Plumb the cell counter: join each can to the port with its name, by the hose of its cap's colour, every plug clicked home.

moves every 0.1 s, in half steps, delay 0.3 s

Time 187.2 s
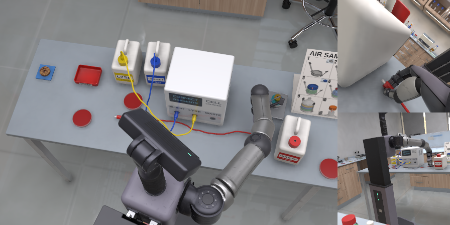C565 R576915413518598493483496402010t514527604i518550605m504548606r489543602e557844375

hold
hold
R497510499496500500500
R497522499494500501500t500516495i500491497m500494498
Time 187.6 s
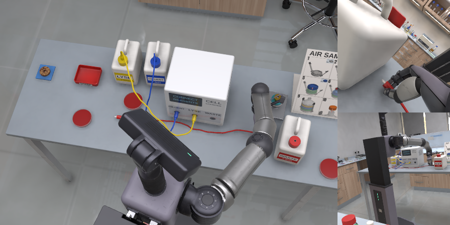C565 R576912413518598493483496402010t514527604i517550605m504548606r490543602e558842375

R498530501491500499500t500514496m500495498
R498528501494500501500t500513496i500492498
R498524501r500498499
R497520499t500512497i499493498
hold
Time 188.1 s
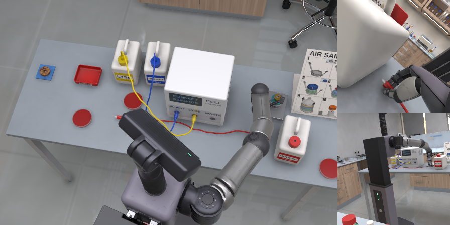C565 R576915413517598490483493402010t514526605i518550605m504548606r490543602e555845377

hold
hold
Rt500514496i500492497m500495498
Rt500520493i499489496m500493497r501498499
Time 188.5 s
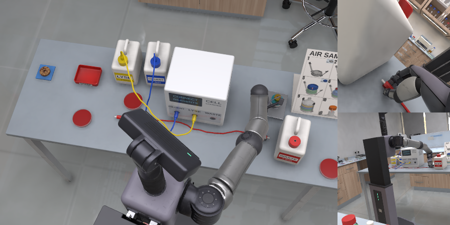C565 R576919413517598488483491402010t514526605i518550606m504548606r489543602e551849379

Rt501522492i499487495
R497504499m500492497
R497502499
hold
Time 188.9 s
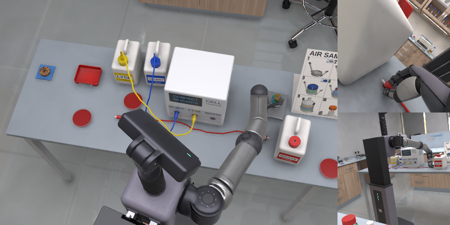C565 R576919413517598488483491402010t514526605i517549606m503548606r490542602e551849379

R497496499
R497488499
R497476499
R497466499
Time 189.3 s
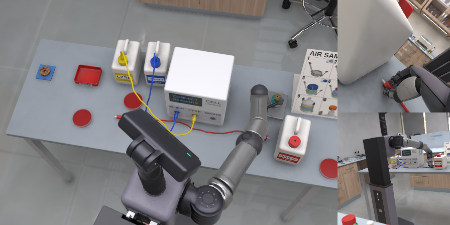C565 R576919413517598488483491402009t514526605i517549606m503547606r490542602e551849379

R497464499
R497470499
R497480499
hold
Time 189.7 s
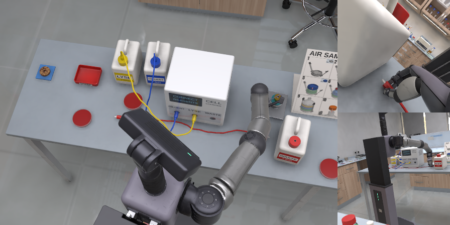C565 R576915414517598488483491402009t514526605i517549606m503547606r490542602e553846378

hold
hold
R497514499501504502500t501524491i500486495
R498528501500508504500t501525490i500485494m501492496
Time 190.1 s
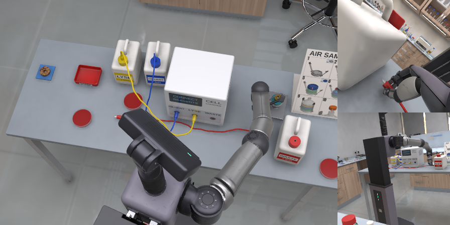C565 R576912413517598488483491402009t514526605i517549606m503547606r490542602e555844377

R498536501500510504500
R498530501
R497518499t500519493i499490496m500495497r500502500
Rt499506498i499499499m500503499r500506500
Rt498498500i500506500m500508500r499510500
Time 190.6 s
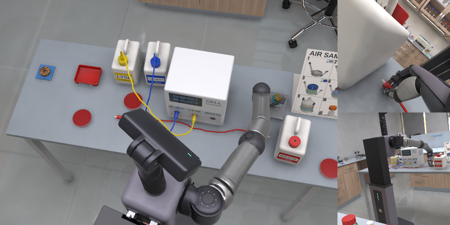C565 R576916414515598487480490403009t514527605i518549606m503547606r490542602e551847379

Rt498496500i500506500m500508500r500512500
Rt499495499i500505499m501506499r500508500
Rt500497500m500502500r500505500
Ri500501500
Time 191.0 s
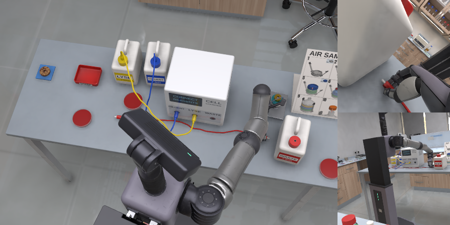C565 R576918414514598487479490403012t513527605i518552606m503551606r490547602e549850379

hold
R500502500i500499500
R500504500
hold
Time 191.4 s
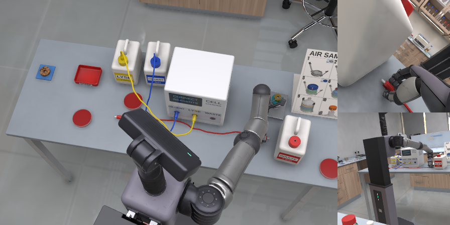C565 R576918414514598487479490403021t513522605i518557605m503556606r490556602e549850379

hold
R498504496500500500500
Rt500504500i500497500m500495499r500496500
Rt500505500i500496500m500494499
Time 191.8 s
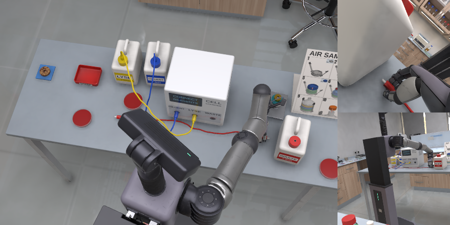C565 R576918414515598487479491403020t513523604i518555605m503556606r490556602e548851380

Rm500494500r500495500
Rt500505500i500496500m500495500r500495500
Rt500500499i500496500m500501500r500495500
Rt500502499i499500500m500499499r500495500
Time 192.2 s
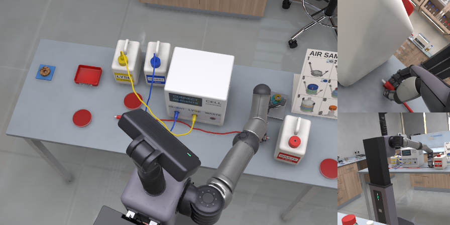C565 R576919414515598488479491403014t513525605i518553605m503552605r490553602e548850380

Rt501511497i499497499m500497499
Rt502519494i499493497m501494498
Rt502524491i500488495m501493497
Rm501493497
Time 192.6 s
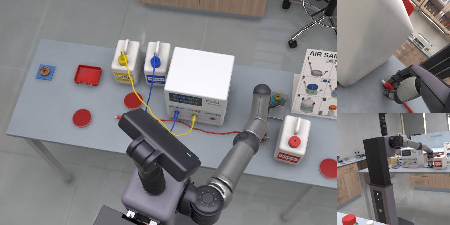C565 R576919414514598488479491403013t513525604i518551605m503551605r489547602e548850380

Rt502521492m500492497r500499500
Rt502521491m500493497r500497499
Rt502522491
R497502499
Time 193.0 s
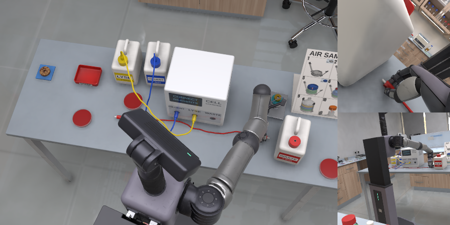C565 R576919414514598488479491403010t513528604i518551605m504550605r489547602e548851380

hold
hold
hold
R497500499
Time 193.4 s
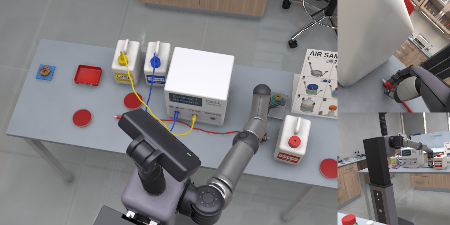C565 R576919414514598488478491403009t513529604i518551605m503550605r489546602e548851380

R497496499
R495486498
R492470497t501518494i499490497m500494498
R489446494504502498500t501515495i499492498
R487426495508502499500
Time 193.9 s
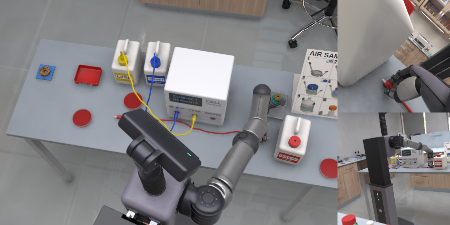C565 R576919414514598487479491403010t513529604i518551605m503550605r489546602e548851380

R488414492519506498500t501517494i499490497m501493498e579414445
R492414486530510498500t501520493i499488496m501493497r501498499e581410430
R496420480538512497500t501522491i500487495m501492497
R499430477540514498500
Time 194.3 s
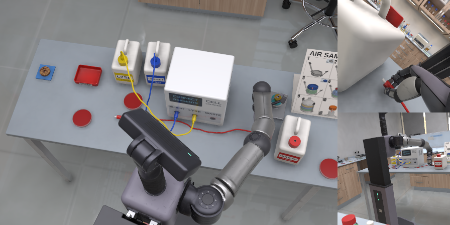C565 R574910413515598490478494403010t514528604i518552605m503550605r489545602e556843376

R501434476542514497500
R501436478542514497500
R501438478542514497500
R499438478542514497500
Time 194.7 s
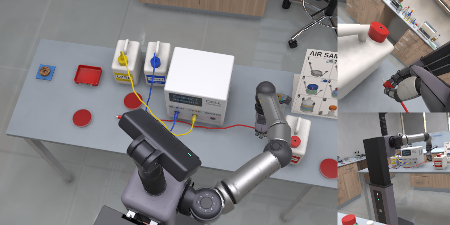C565 R574897411517598510471515405009t514529604i518551605m504550606r490545602e570829363

R498440479542512497500
R497440482542512497500
R497448484538510497500t500516494i499491497m500494497r500499500
R498456486532510497500
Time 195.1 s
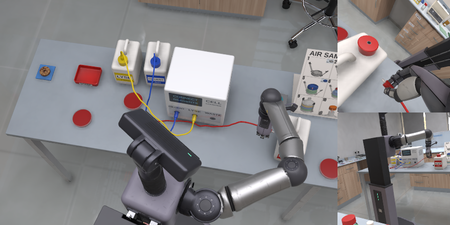C565 R575887408521592533465539415009t514529604i518551605m504550606r490545602e578822346

R498468490523508499500
R499476494517506499500r500498499
hold
R499492498
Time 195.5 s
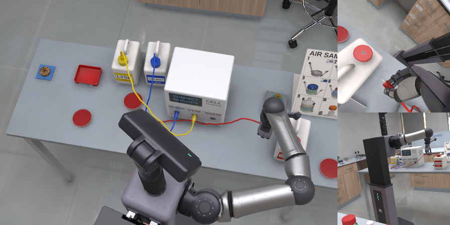C565 R575878406525583551461556427010t514528605i518551605m504550606r490546602e581821332

hold
hold
hold
hold
